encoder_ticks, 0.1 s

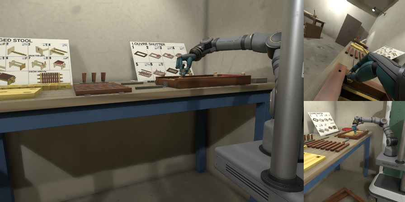R joints -132 -43 -99 81 16 76 -59, 429 187 866, -31 35 -89, 10 94 34, 0, tips 13 29 105, 14 45 106, 5 37 57. Torso joints 255. Base. Camera -389 582 893, 94 -29 -17, -30 -95 -2
543,1558,923,2968,2229,2908,1380,0,13,29,105,14,45,106,5,37,57,255,0,0,2048

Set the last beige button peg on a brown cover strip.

539,1577,926,2951,2229,2916,1404,0,13,36,103,14,44,105,5,37,58,255,0,0,2048
